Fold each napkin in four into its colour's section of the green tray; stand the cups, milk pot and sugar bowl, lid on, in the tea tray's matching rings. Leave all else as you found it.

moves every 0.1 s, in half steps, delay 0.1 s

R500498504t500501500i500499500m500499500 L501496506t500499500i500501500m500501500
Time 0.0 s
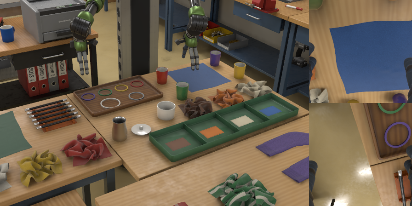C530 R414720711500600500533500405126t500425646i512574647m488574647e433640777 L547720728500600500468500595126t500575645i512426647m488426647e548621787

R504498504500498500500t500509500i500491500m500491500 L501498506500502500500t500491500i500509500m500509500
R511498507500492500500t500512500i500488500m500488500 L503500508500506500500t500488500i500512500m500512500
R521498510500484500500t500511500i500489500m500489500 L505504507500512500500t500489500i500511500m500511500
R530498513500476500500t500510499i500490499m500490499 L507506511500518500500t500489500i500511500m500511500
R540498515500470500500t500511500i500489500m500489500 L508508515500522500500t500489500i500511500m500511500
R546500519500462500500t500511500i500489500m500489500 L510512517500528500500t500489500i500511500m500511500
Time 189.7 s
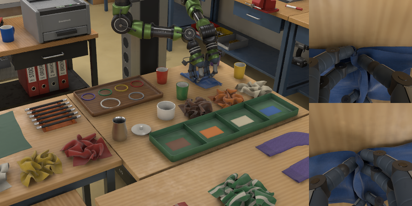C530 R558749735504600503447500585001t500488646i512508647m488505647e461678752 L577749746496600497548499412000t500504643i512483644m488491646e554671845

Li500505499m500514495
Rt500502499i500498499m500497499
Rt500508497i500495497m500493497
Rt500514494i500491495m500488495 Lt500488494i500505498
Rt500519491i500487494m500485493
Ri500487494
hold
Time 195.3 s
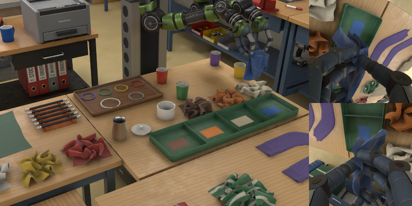C530 R611688681536586464449551570000t500492645i512504646m488504647e502670740 L631689693521587455568454443000t500503644i512486644m488491647e567677799

R556492425489500493500 L558492425489500493500
R550494428491500493500 L552492429489500493500
R545494434491500493500 L545494434491500495500
R534496448 L536496447493500495500
R523498459496500496500 L526496461
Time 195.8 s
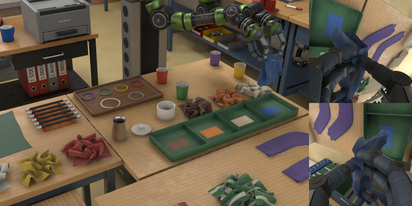C530 R622687666539582458452557566000t500492645i512504646m488504647e512664733 L642687678524583449566448447000t500503644i512486644m488491647e574675787

R513498476 L513498476
R503498490498500498500
L500498498
R496500500
hold
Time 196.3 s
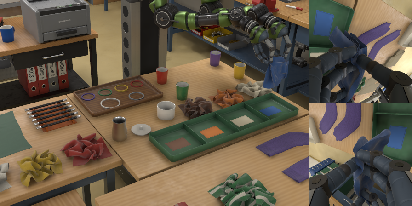C530 R626687661540580456452559565000t500492645i512504646m488504647e515662731 L646687673525581448566446447000t500503644i512486644m488491647e577673783

hold
hold
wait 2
L498500500
R496508500e502510498 L498508500e502510498
R496524500e502526498 L498524500e502526498
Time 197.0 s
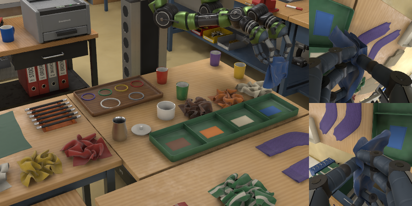C530 R626687661540580456452559565000t500492645i512504646m488504647e515662731 L646687673526581448566446447000t500503644i512486644m488491647e577673783

R496544500e502542498 L498544502e502544498
R498560500e502552498 L498560502e500554500
R498566500e500556498 L498566502e500558500
R498564500e500558498 L498564502e500558500
R496560500e500558498 L498560500e500558500
